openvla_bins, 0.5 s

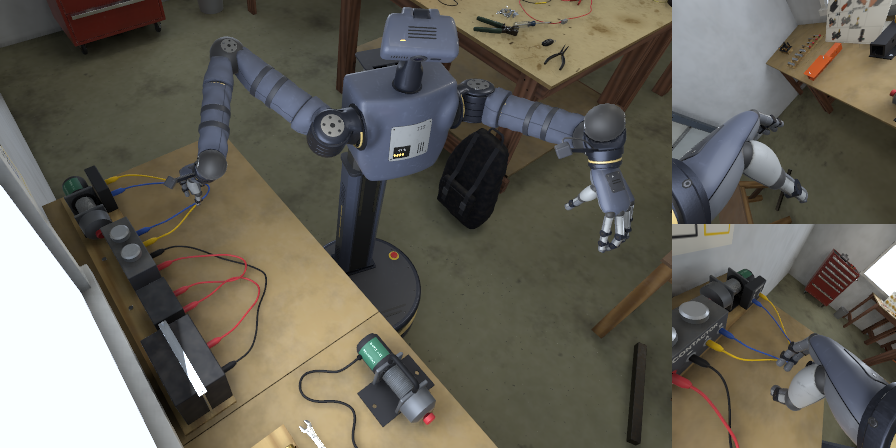R -400 -77 1349, -12 65 75, -61 -64 47, 30, tips 15 24 124, 24 69 126, 6 69 126, -10 40 66, -21 39 60. L 538 3 1027, -5 61 79, -36 -75 56, 96, tips 15 12 123, 21 -106 124, 4 -106 125, -13 -107 122, -28 -104 102. Base. Camera 1248, 5 -61 -79

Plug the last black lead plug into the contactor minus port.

129 127 128 128 128 128 80 128 128 128 128 128 128 128 128 128 128 128 128 128 128 128 128 128 128 128 128 128 255 128 128 128 128 128 128 128 128 128 128 128 128 128 128 128 128 128 128
